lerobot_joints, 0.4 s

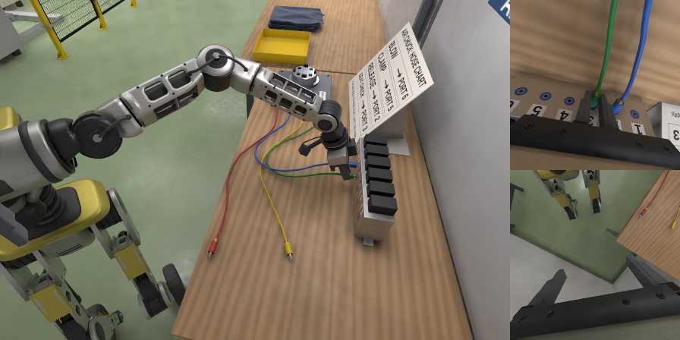R joints 128 -3 -74 66 122 -115 82, 335 64 392, 0 0 -100, 0 100 0, 110. L joints 27 104 -56 64 111 -46 9, 298 766 59, 29 30 -91, -72 69 0, 14. Torso joints 379. Base. Camera 605 272 665, -57 34 -75, 53 85 -1
{"right_j1.pos": 127.5, "right_j2.pos": -3.3, "right_j3.pos": -73.5, "right_j4.pos": 65.6, "right_j5.pos": 121.6, "right_j6.pos": -115.2, "right_j7.pos": 81.7, "right_grip.pos": 100, "left_j1.pos": 26.5, "left_j2.pos": 103.5, "left_j3.pos": -55.9, "left_j4.pos": 64.2, "left_j5.pos": 110.9, "left_j6.pos": -45.9, "left_j7.pos": 9.0, "left_grip.pos": 13, "t1.pos": 379.5, "forward.pos": 0.0, "left.pos": 0.0, "turn_left.pos": 0.0}

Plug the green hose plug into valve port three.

{"right_j1.pos": 127.5, "right_j2.pos": -3.6, "right_j3.pos": -73.6, "right_j4.pos": 65.1, "right_j5.pos": 121.5, "right_j6.pos": -115.3, "right_j7.pos": 81.4, "right_grip.pos": 100, "left_j1.pos": 26.2, "left_j2.pos": 98.4, "left_j3.pos": -49.6, "left_j4.pos": 57.2, "left_j5.pos": 106.5, "left_j6.pos": -50.0, "left_j7.pos": 7.2, "left_grip.pos": 0, "t1.pos": 379.5, "forward.pos": 0.0, "left.pos": -0.1, "turn_left.pos": 0.0}
